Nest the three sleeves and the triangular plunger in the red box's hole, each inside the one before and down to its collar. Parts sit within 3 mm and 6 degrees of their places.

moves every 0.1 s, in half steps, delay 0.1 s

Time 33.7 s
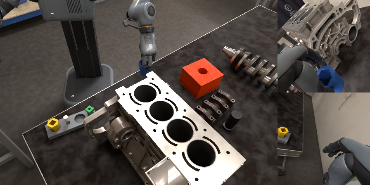C550 R355654406500600499509499400096t517487622i529606623m506607625r482607621e300658484 L516663432500600499480501598050t516487624i527421625m506421625r487458557e527592543

L595500552502488499500
L599500546502488499500e485484527
L601500542502486499500
L603500532502486499500
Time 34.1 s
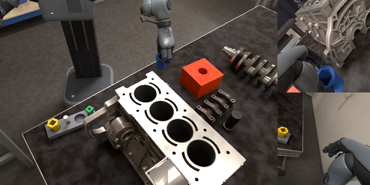C550 R355654406500600499509499400096t517487622i529606623m506607625r482607621e300658484 L537662444500600499470501595050t517487624i527421625m506421625r486457557e520584551

L606500526502488499500
L605500515500488500500
L607502507500486500500
L606504498502486499500
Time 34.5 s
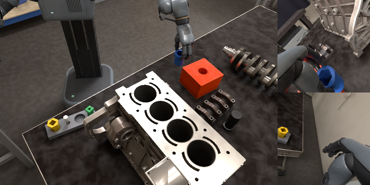C550 R355654406500600499509499400096t517487622i529606623m506607625r482607621e300658484 L560662449500600499460501592050t517487624i527421625m506421625r486457557e521586551

L603506488501488497500
L595510482501488497500
L580514479501490497500
L555518483499494498500
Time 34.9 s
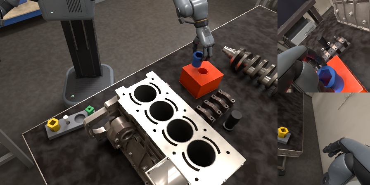C550 R355654406500600499509499400096t517487622i529606623m506607625r482607621e300658484 L583664447500600500452500588050t517487624i527421625m506421625r486457557e528594543

L531518490
L513510495
hold
L500500500
